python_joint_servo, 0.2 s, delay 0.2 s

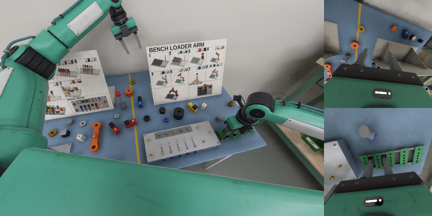R joints 69 66 -83 132 75 -86 45, 412 -279 22, 0 0 -100, 36 -93 0, 29. L joints 88 37 -69 73 93 -98 64, 714 239 233, 4 -25 -97, 44 -86 24, 60. Torso joints 585. Base. Camera 128 10 547, 58 8 -81, 14 -99 0
right.servo_j([1.199, 1.152, -1.455, 2.299, 1.310, -1.503, 0.780])
right.gripper.move(0.029)
left.servo_j([1.533, 0.646, -1.197, 1.283, 1.617, -1.710, 1.111])
left.gripper.move(0.060)
torso.move(0.585)
base.move(0.000, 0.000, 0.000)

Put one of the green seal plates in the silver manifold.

right.servo_j([1.199, 1.152, -1.454, 2.299, 1.311, -1.504, 0.780])
right.gripper.move(0.011)
